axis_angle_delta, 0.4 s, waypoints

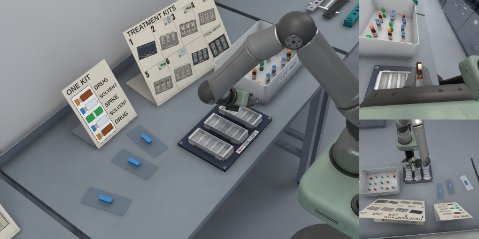R 424 24 98, -20 -74 -64, -95 -2 32, 15. Camera -238 1083 1312, 48 -50 -72, -77 -64 -6

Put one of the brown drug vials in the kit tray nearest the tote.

position: -1.4 1.6 -3.7; rotation: -0.91 0.24 0.34 4.7; gripper: 1.1
